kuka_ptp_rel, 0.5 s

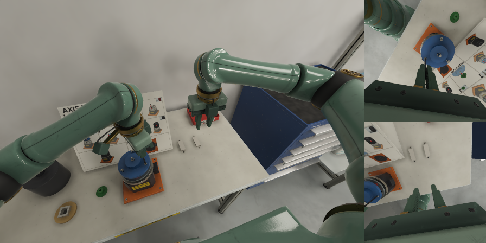R joints 85 47 -79 113 126 -118 107, 422 -202 260, 0 0 -100, -2 -100 0, 30. L joints 70 15 -69 106 124 -140 -109, 393 24 232, 1 -1 -100, 92 40 0, 4. Torso joints 411. Base. Camera 120 -25 629, 66 -21 -72, -31 -95 0

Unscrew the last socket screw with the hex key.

R: PTP_REL {A1 -0.15, A2 0.05, A3 0.03, A4 -0.01, A5 -0.15, A6 0.08, A7 -0.11}
L: PTP_REL {A1 6.01, A2 1.86, A3 -6.98, A4 -0.23, A5 -2.80, A6 11.30, A7 38.77}
L: GRIP(0.0)
